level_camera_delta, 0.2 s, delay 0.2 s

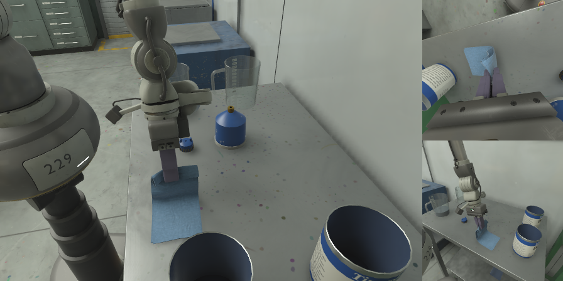R -91 389 395, 5 96 -26, -18 27 95, 8. Camera 465, -2 61 79, 100 3 0

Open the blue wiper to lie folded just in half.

R492536545477499496497
